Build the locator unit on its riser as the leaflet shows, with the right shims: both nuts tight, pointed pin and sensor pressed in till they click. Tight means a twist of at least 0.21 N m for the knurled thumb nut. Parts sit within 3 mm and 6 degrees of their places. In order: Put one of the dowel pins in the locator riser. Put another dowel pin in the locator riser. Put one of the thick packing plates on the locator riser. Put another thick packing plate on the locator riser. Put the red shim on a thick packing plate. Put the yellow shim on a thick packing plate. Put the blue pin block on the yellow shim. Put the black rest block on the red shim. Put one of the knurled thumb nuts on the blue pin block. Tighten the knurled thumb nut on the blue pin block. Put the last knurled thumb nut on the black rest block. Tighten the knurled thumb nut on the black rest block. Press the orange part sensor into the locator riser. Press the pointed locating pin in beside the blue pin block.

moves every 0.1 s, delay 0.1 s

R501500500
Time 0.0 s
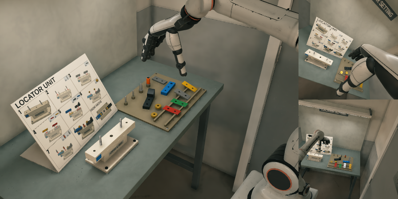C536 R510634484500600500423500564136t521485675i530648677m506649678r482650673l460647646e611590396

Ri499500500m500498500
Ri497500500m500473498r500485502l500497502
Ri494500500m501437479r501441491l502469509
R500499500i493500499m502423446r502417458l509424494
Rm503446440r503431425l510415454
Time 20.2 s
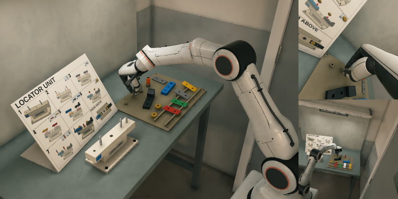C536 R479711558514597522428495569000t521552676i523575679m509562597r486557587l470557578e561613452

R501490499m500500496r500501496l500501497
R501489499m500500496r500501496l500501497
R501489499t502511497m500501496l500501497
R501488500r499502498
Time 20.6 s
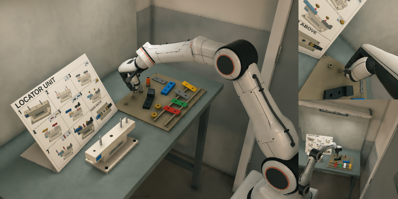C536 R479707558514597522428495569000t521552676i523575679m509562592r486558582l469559574e561612451

R501486500
R501488500m500501499r499502499
hold
hold
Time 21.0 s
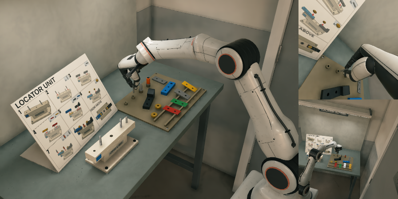C536 R479703558514597522428495569000t521552676i523575679m509564589r485560580l469559572e562611450

hold
R498480494
R496461488
R494450480501500500500
R493455472
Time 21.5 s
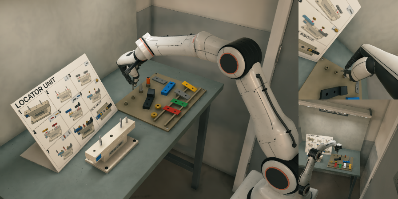C536 R478695556513597522428494569000t521552676i523575679m509564589r485560580l469559572e563608448

R490458464
R489463459
R488469456500500500500
R488474455
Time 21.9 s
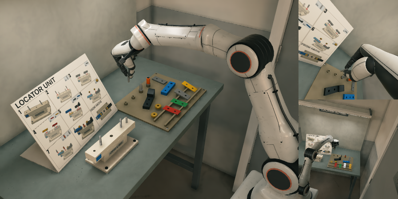C536 R474677542513596523428493569000t521552676i523575679m509564589r485560580l469559572e567601438

R488479453
R487483450
R487486448
R487488446499500500500
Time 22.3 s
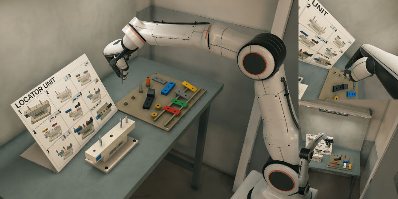C536 R467667519513596524428493569000t521552676i523575679m509564589r485560580l469559572e572596425

R487492447
R486496447
R485499446
R484502445
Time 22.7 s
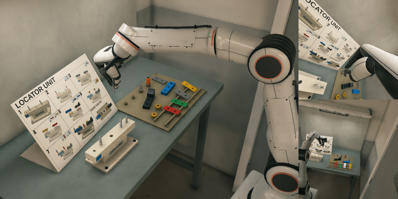C536 R462664499512596524428492569000t521552676i523575679m509564589r485560580l469559572e574594419

R484507447500500500500
R485511450
R486515451
R487518452
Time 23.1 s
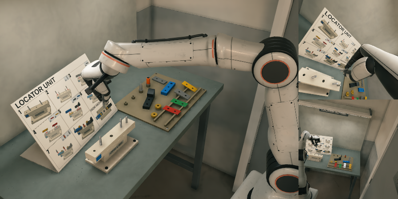C536 R455667477512596525428491569000t521552676i523575679m509564589r485560580l469559572e573593414

R488524455
R491528460
R494531469
R496529478
